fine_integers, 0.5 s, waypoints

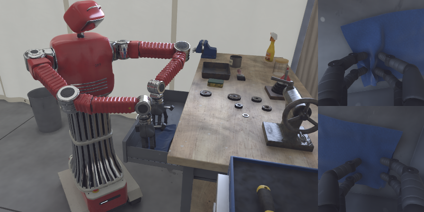R 591 126 18, 7 10 -99, 84 -55 0, 37, tips 18 -26 146, 18 26 147, -18 28 146, -18 -28 147. L 440 278 15, 10 6 -99, 57 -82 1, 20, tips 18 22 145, 18 -15 144, -18 -16 144, -18 16 144. Camera 1447 -352 744, -76 47 -45, 52 85 1
59104,12648,1836,-27093,-14614,-1715,3680,1842,-2634,14642,1842,2646,14688,-1842,2756,14624,-1842,-2824,14683,44011,27767,1529,-29642,-9303,-1797,2034,1841,2167,14486,1842,-1467,14414,-1842,-1579,14411,-1842,1581,14403

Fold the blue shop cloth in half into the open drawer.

59183,12571,1660,-27102,-14605,-1726,3682,1842,-2601,14662,1842,2664,14686,-1842,2996,14704,-1842,-2632,14711,43663,28203,1277,-29629,-9294,-1777,2392,1841,2267,14586,1842,-1727,14565,-1842,-1879,14511,-1842,1809,14593
